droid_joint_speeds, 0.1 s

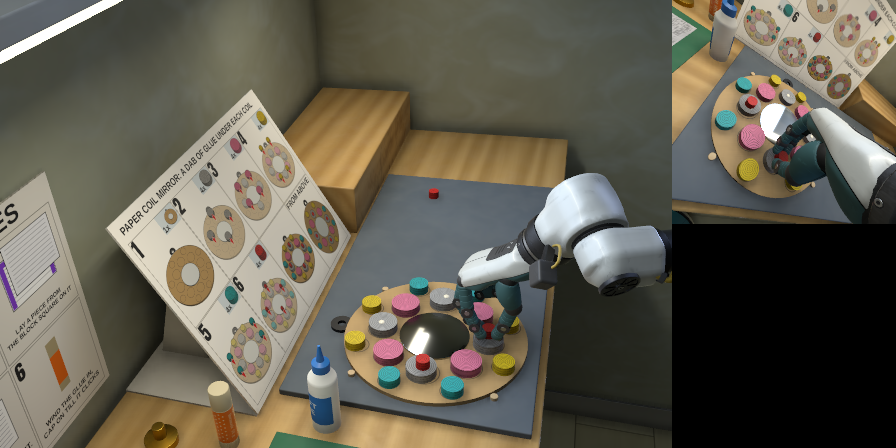R joints -23 12 119 -15 -68 45, 308 -332 48, 0 0 -100, 81 -59 0, 8, tips 15 32 124, 23 50 124, 6 58 125, -10 43 56, -22 42 51. Torso joints 435. Base. Camera 553 383 684, -7 -85 -53, -99 12 -7

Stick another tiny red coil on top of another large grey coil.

[-0.02, -0.01, -0.02, -0.01, 0.04, 0.01, 1.00, 0.000, 0.000, 0.000, 0.000, 0.000, 0.000, 0.000, 0.000, 0.000, 0.000, 0.000, 0.000, 0.000, 0.000, 0.000, 0.000, 0.000, 0.000, 0.00]
